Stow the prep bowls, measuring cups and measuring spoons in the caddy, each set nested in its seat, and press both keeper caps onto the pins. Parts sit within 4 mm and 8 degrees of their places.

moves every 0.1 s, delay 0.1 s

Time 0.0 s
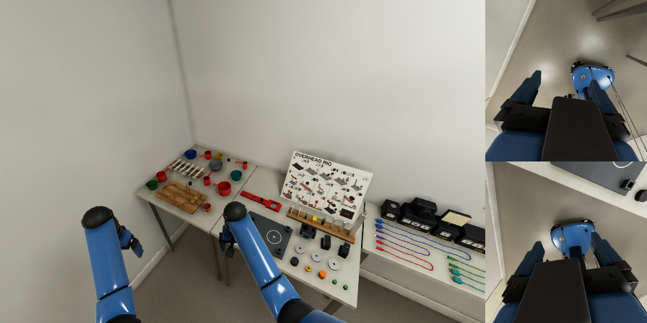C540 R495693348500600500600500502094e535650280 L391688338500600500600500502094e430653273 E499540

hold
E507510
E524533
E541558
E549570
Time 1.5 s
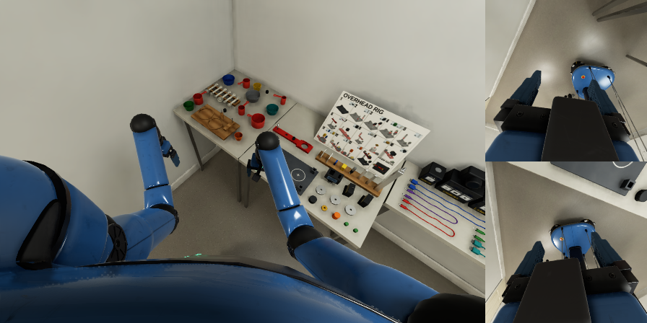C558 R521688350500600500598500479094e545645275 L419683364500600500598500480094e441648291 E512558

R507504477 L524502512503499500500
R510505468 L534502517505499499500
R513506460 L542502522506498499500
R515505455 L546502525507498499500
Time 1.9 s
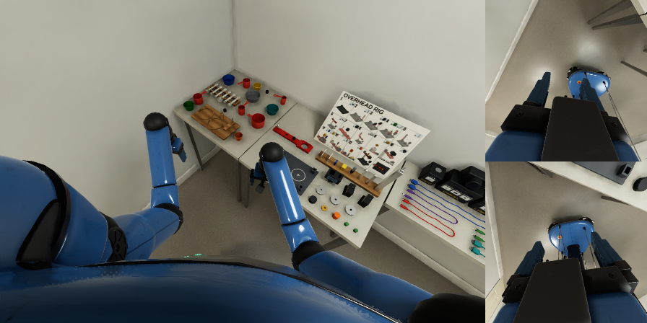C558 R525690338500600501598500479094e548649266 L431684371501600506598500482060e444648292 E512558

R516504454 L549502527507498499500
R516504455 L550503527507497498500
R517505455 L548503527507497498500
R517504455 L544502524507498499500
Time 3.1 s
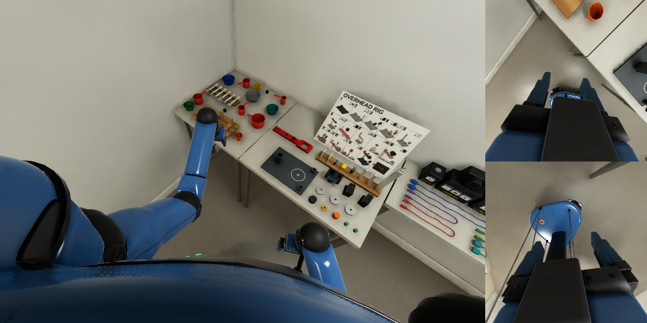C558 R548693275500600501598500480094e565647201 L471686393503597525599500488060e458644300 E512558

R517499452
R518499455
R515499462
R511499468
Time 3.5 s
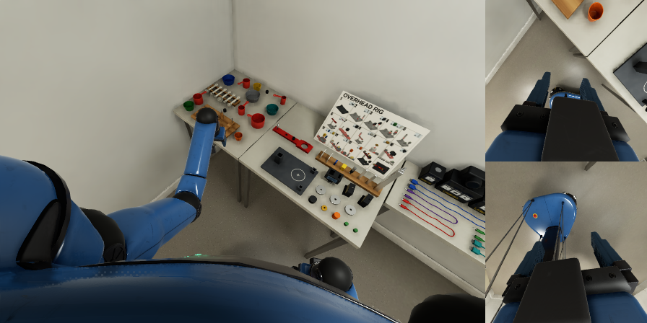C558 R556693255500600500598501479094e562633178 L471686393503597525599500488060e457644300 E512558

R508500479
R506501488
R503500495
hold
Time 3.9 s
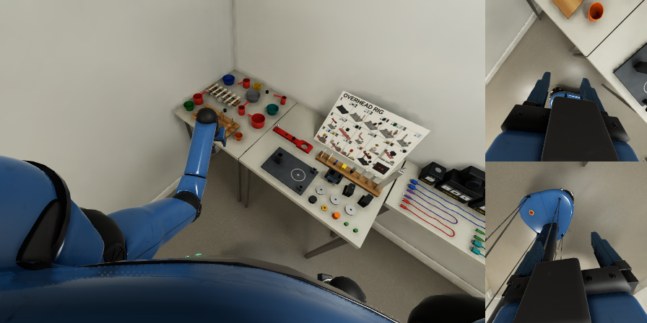C558 R559693247500600500598500479094e545624169 L471686393504597525599499488060e458644300 E512558

L501500500
hold
hold
hold
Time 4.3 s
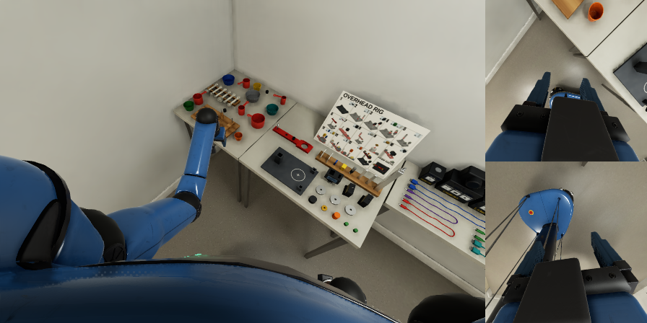C558 R559693247500600500598500480094e544624169 L471686393503597525599500488060e457644300 E512558

B501501499
B502505497
B504510493
B507515489
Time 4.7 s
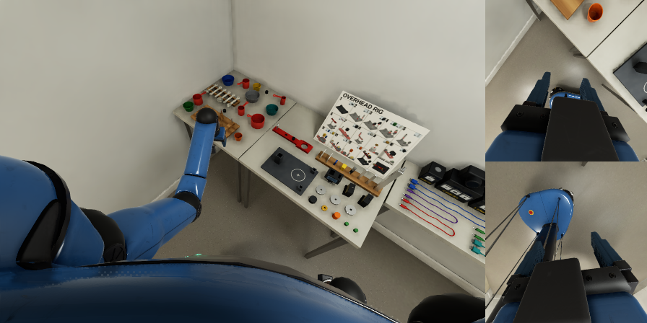C558 R559693247500600500598500480094e544624169 L471686393503597525599500488060e457644300 E512558

B510520486
B513526483
B515530479
B517534476
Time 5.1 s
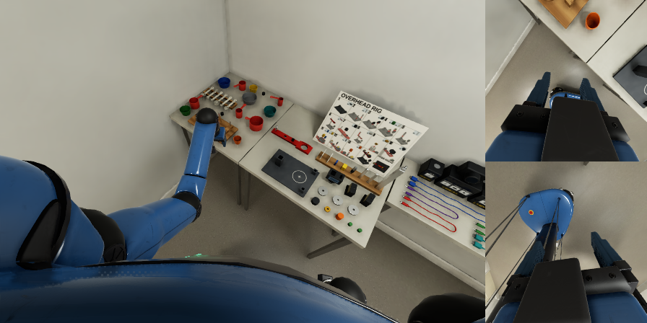C558 R559693247500600500598500479094e546624168 L471686393503597526599500488060e458644299 E512558

B519539473
B521543470
B523546467
B525549465
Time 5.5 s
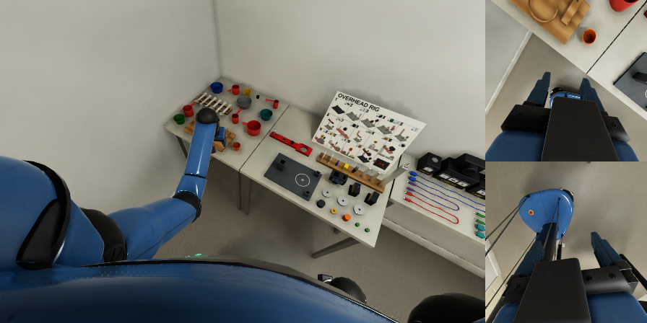C558 R559693247500600500598500479094e547624168 L471686393503597525599500488060e459644298 E512558

B527553463
B529556461
B530558459
R500500501 B531559457
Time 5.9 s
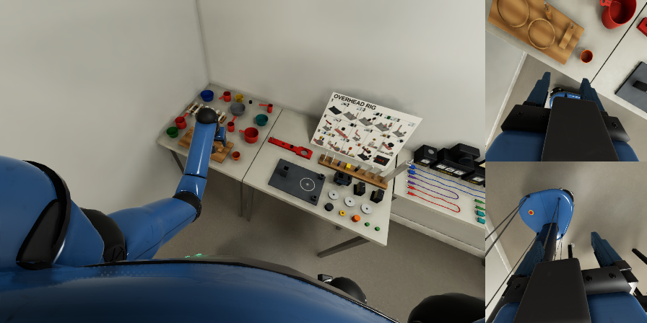C558 R559693247500600500598500479094e548624168 L471686393503597525599500488060e460644297 E512558

B532561457
B532563456
B533563455
B533563454
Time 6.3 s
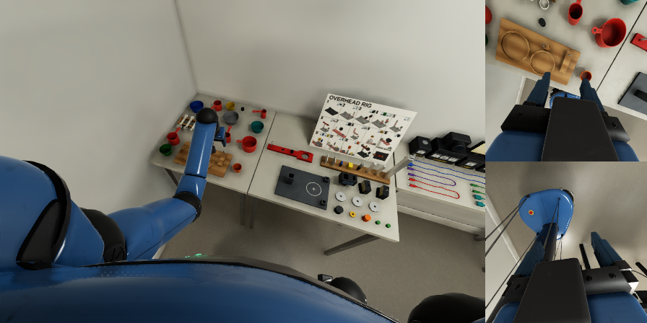C558 R559693247500600500598500479094e548624168 L471686393503597525599500488060e460644297 E512558

B533564454
B533563455
B532562456
B531561457
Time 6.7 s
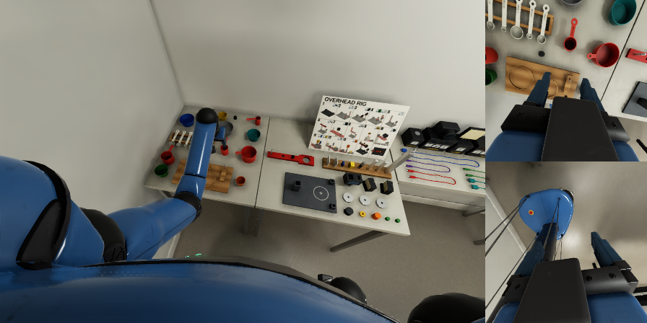C558 R559693247500600500598500479094e549624167 L471686393504597525599499488060e460644297 E512558

B531560458
B530558459
B528555461
B526552463
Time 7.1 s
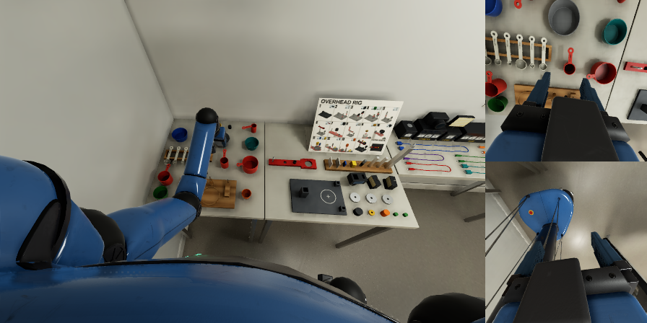C558 R559693247500600500598500479094e548624167 L471686393504597525599500488060e460644297 E512558

B525549466
B523546468
B521541470
B519537473
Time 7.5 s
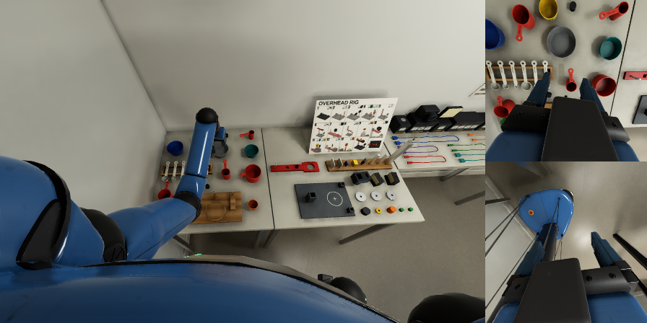C558 R559693246500600500598500479094e547624168 L471687392504597525599499488060e460644298 E512558

B517534476
B514529480
B511524483
B509520486
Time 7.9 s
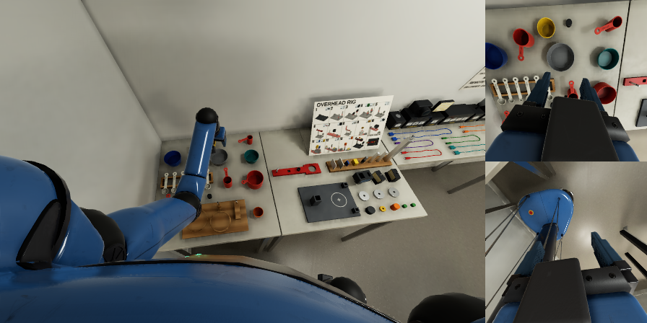C558 R559693246500600500598500479094e546624168 L471687392504597525599499488060e459644298 E512558

B507515490
B504509494
B502504497
hold
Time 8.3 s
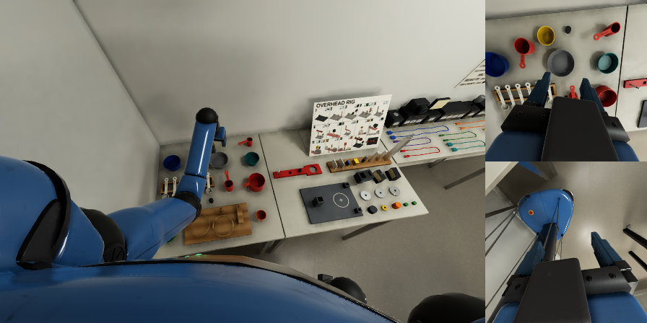C558 R560693246500600500598500479094e545624168 L472687392504597525599499488060e459644299 E512558

hold
hold
hold
hold
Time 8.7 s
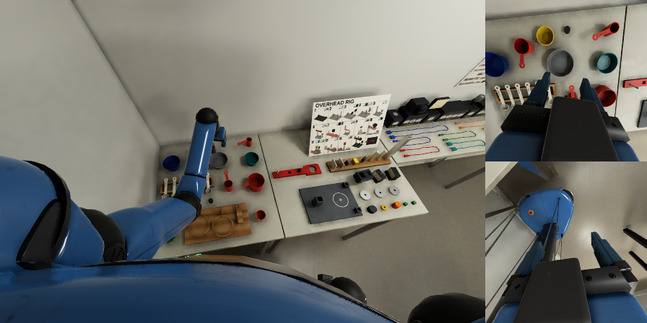C558 R559693247500600500598500479094e543624169 L471686393503597525599500488060e457644300 E512558

L495500497
L491499494500499500500
L490498492500498500500
L492498493
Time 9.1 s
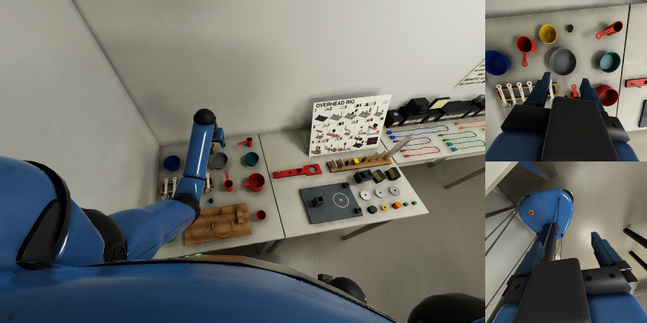C558 R559693246500600500598500479094e544624169 L469686391503597525599500489060e457645298 E512558

L495499496
hold
hold
hold
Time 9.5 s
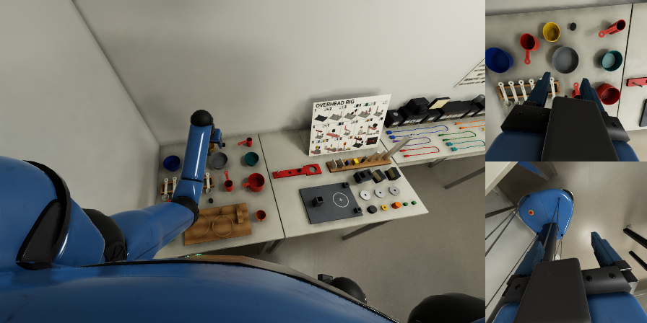C558 R559693247500600500598500479094e544624169 L467686389503597526599500490060e456646297 E512558

hold
hold
R500504500e500504500 L500503499e500504500
R500510500e500510500 L500510500e500510500
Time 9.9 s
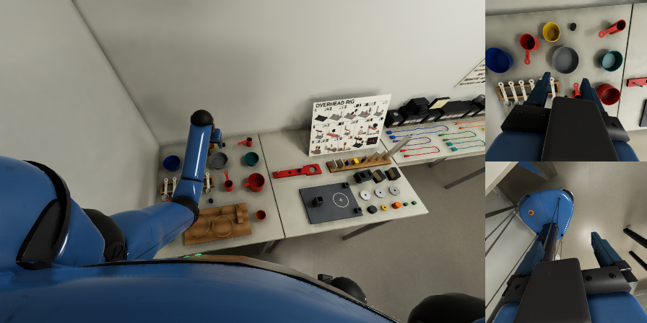C558 R559693247500600500598500479094e544624169 L467686389503597525599500490060e456646297 E512558

R500516500e500516500 L500517500e500517500
R500522500e500520500 L500522500e500520500
R500525500e500521500 L500525500e500521499
R500522500e500520500 L500522500e500520500
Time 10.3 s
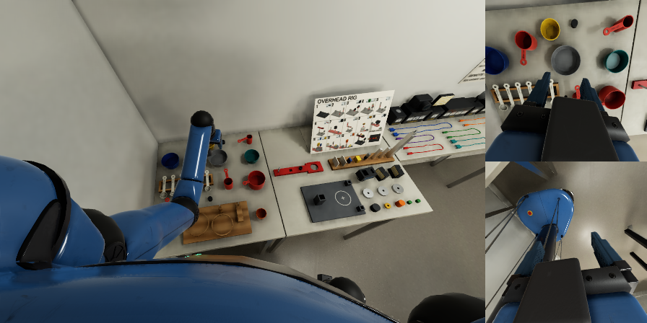C558 R559694247500600500598500479094e544623169 L467687389503597525599500490060e456645296 E512558

R500519500e500520500 L500519500e500520500
R500520500e500520500 L500520500e500520500
R500520500e500520500 L500520500e500520500
R500519500e500520500 L500519500e500520500
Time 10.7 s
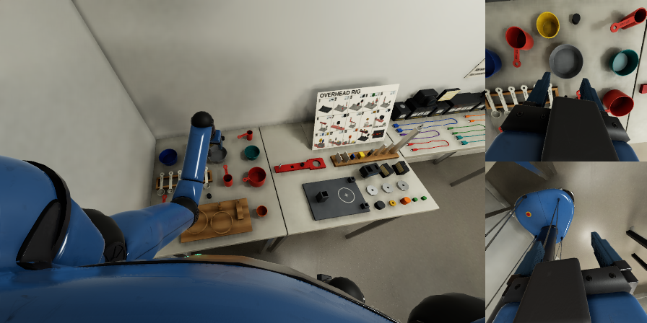C558 R559695247500600500598500479094e544623169 L467688389503597525599500490060e456645296 E512558

R500519500e500520500 L500519500e500520500
R500519500e500520500 L500519500e500520500
R500519500e500520500 L500519500e500520500
R500518500e500519500 L500518500e500520500
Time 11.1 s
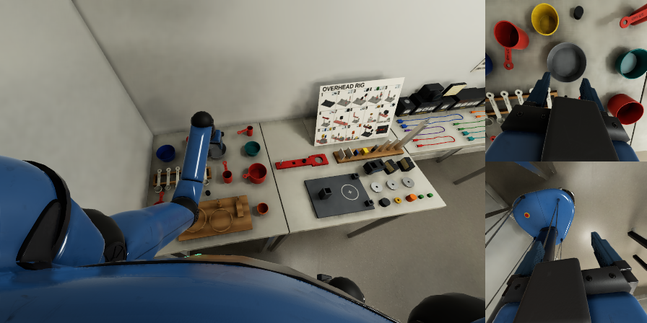C558 R559695247500600500598500479094e544623169 L467688389503597525599500490060e456645296 E512558

R500514500e500519499 L500514500e500519501
R500507499e500512499 L500507500e500513501
hold
hold
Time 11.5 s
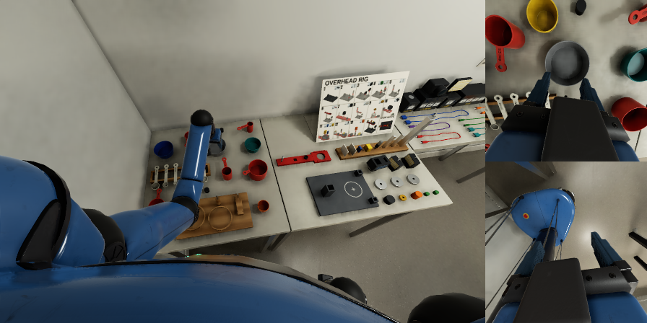C558 R559693246500600500598500479094e544623169 L467685389503597526599500490060e456646297 E512558

R500501500
hold
hold
L500501502
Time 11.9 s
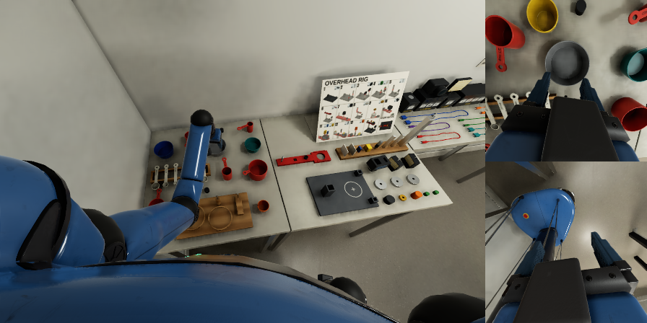C558 R559693247500600500598500479094e544624169 L467686389503597525599500490060e456646297 E512558

L500503507
L501508512
L502516517
L502521514
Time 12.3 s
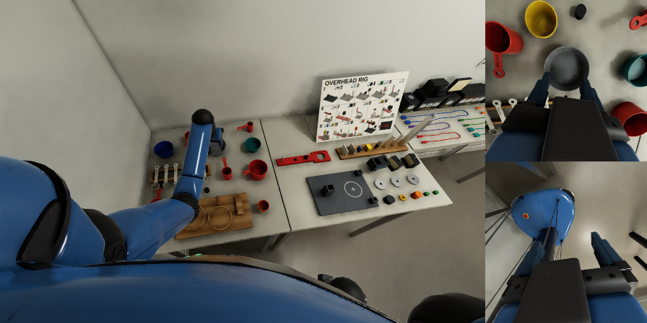C558 R559693247500600500598500479094e544624169 L467689393503597525599500490060e456645299 E512558

L501523506
L500519501
L500512500500500500524
L500506500
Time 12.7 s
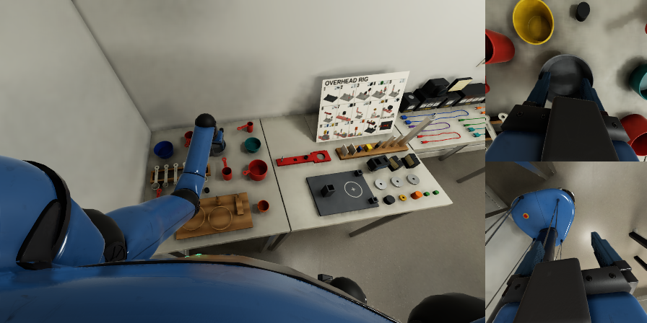C558 R559693246500600500598500479094e544624169 L468698396503597525599500490060e457643302 E512558

L500503500
L500502500
hold
hold
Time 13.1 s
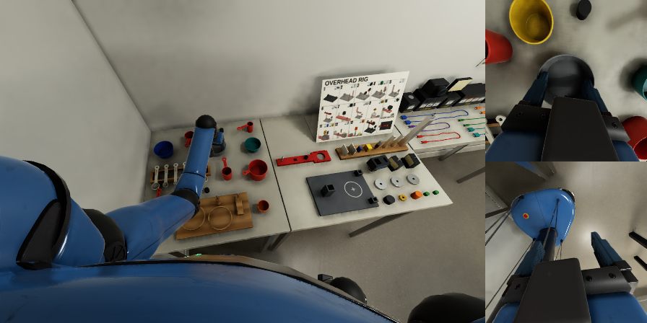C558 R559693247500600500598500479094e544624169 L468699396503597525599500490069e457643302 E512558

hold
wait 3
L500496500
L500490499
L499481497500499500500
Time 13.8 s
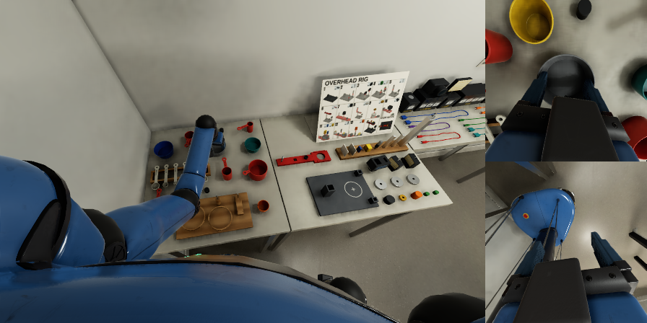C558 R559693247500600500598500479094e544624169 L468698396503597525599500490071e457643302 E512558

L498476491500498500500
L496475478500496500500
L494477464500494500500
L492483455499493500500
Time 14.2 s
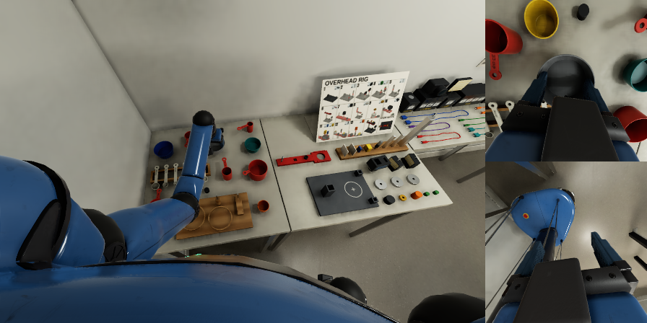C558 R559693246500600500598500479094e544624169 L467689391502597525600499493071e456645298 E512558

L491488452499492500500
L490494452499491500500
L489498453499491500500
L489499452499491501500
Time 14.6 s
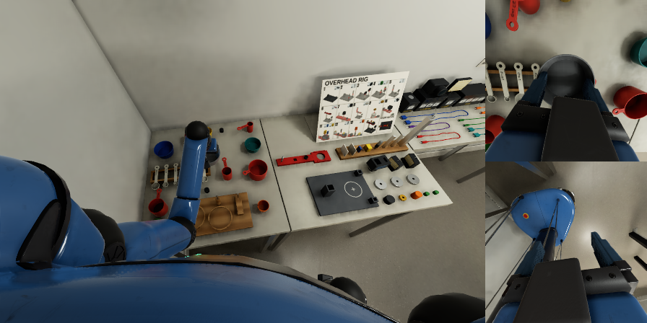C558 R559693247500600500598500479094e544624169 L463683371499597525600499505072e454652281 E512558

L490500450500491501500
L491500449500491500500
L491499447499491500500
L490500447499491500500
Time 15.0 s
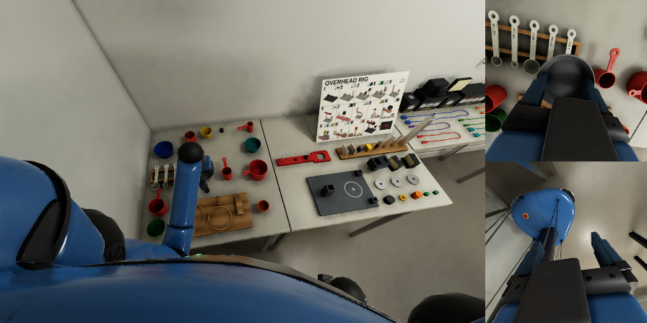C558 R559693247500600500598500479094e544624169 L458683349496597525598500519072e452655260 E512558

L490501448500492500500
L491502450500492500500
L492503453500492500500
L493504459500493500500
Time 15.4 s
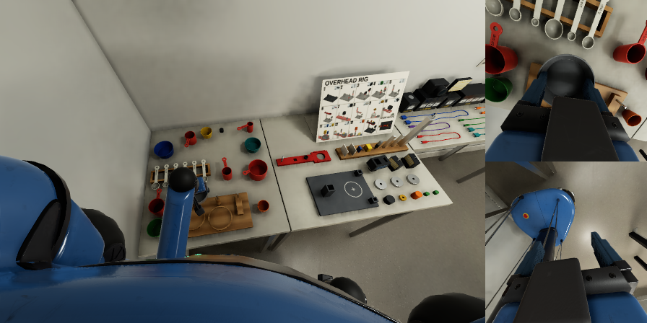C558 R559693247500600500598500479094e544624169 L454683325493597524595499532072e449652237 E512558

L494505466500494501500
L496507478500496501500
L498508488500498500500
L499505495
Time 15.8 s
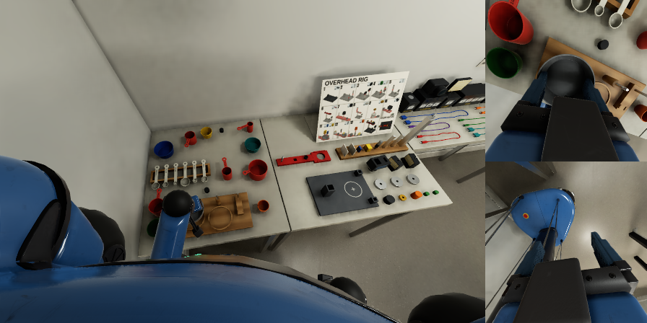C558 R559693247500600500598500479094e544624169 L452685311490597524592500540072e445646220 E512558

hold
hold
hold
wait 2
L499505500
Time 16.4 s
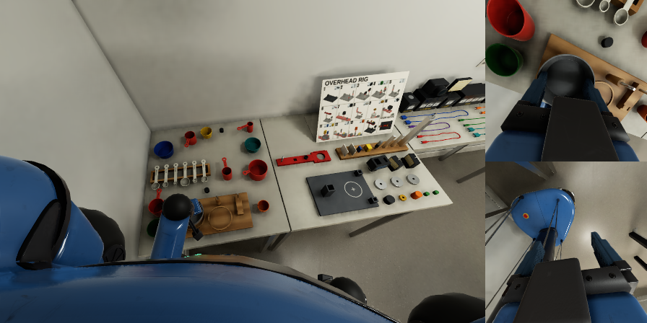C558 R559693247500600500598500479094e544624169 L452686309490597524591500541072e445645218 E512558

L498511499
L497515499
L497515500
L498511500
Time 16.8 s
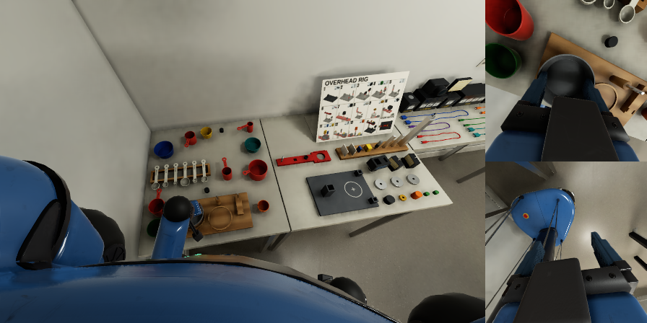C558 R559693247500600500598500479094e544624169 L451691309490597523591500541072e445645217 E512558

L499507500500500500490
hold
L500501500
hold
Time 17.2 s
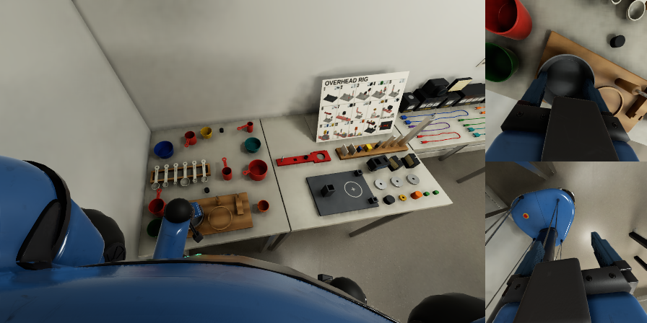C558 R559693247500600500598500479094e544624169 L450694309490597523591500541072e446644216 E512558

hold
hold
hold
L500495499
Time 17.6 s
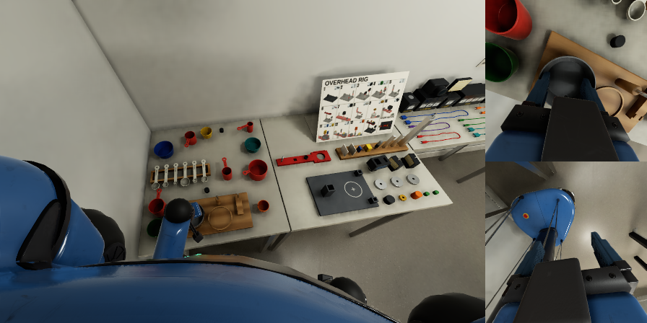C558 R559693247500600500598500479094e544624169 L450695309490597524591500541062e446644216 E512558

L500489499
L498482501
L495478506500500500484
L489482518
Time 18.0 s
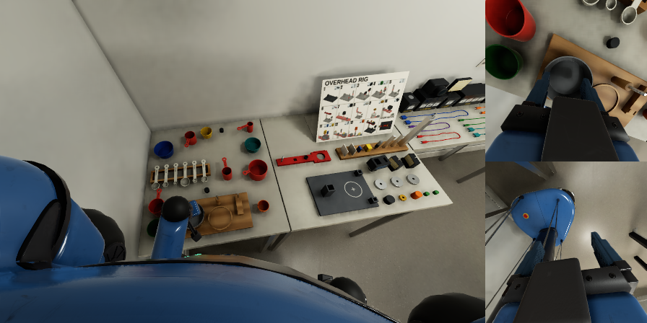C558 R559693247500600500598500479094e544624169 L450689309490597524591500541062e446645217 E512558

L482490531
L477495542
L474497549
L474499549
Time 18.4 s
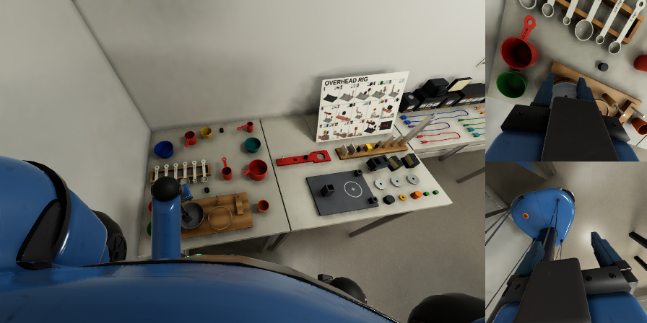C558 R559693247500600500598500479094e544624169 L441684324490597524591499541046e453651231 E512558

L476501546
L477503544
L477504544
L477503544
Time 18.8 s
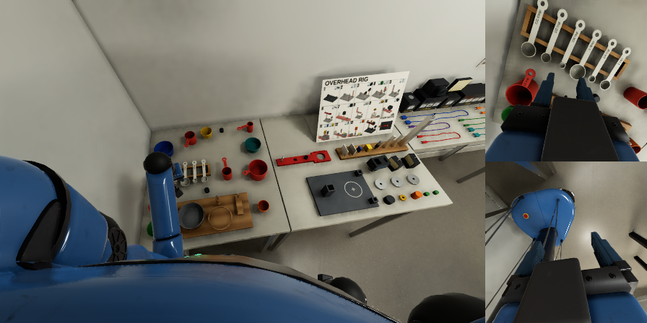C558 R559693247500600500598500479094e544624169 L430685345490597523591500541046e452655255 E512558

L477503544
L476503544
L475502544
L474501544
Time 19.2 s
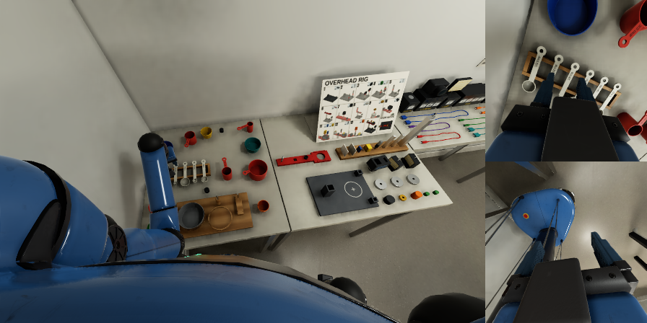C558 R559693247500600500598500479094e544624169 L419687365490597523591500541046e447653275 E512558

L475500543
L479500538
L485500530
L490499520
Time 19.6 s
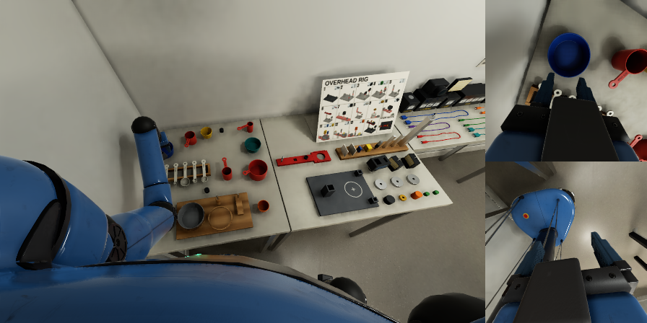C558 R559693246500600500598500479094e544624169 L409687382490597523591500541046e440647293 E512558

L494499512
hold
L500499501
hold
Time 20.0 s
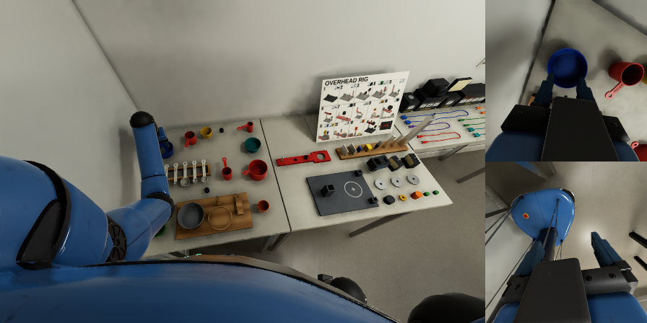C558 R559693247500600500598500479094e544624169 L406687387490597523591500541046e438644299 E512558

L500500500
hold
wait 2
L499502503
L497505507
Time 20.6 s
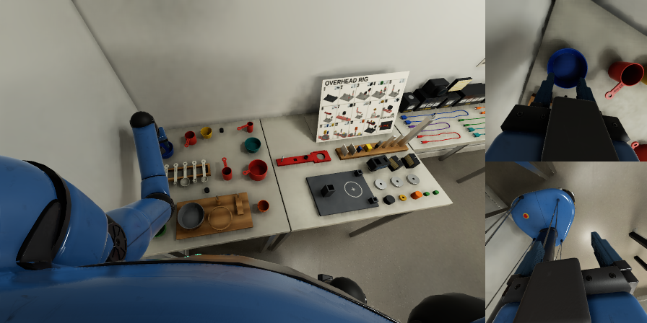C558 R559693247500600500598500479094e544624169 L406687387490597524591500541046e438644299 E512558

L496511511
L496518511
L498520507
L499519502
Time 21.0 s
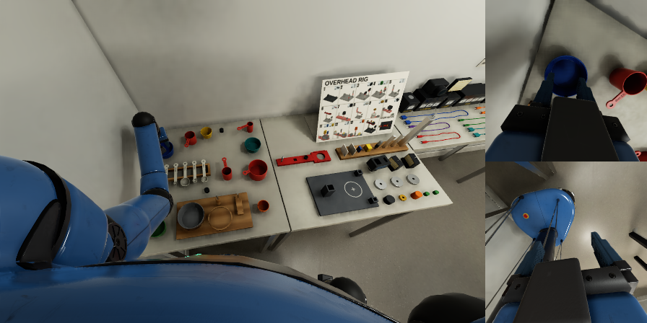C558 R559693247500600500598500479094e544624169 L405692391490597523591500541046e436642302 E512558

L500514499
L500508499500500500525
L500503500
L500502500
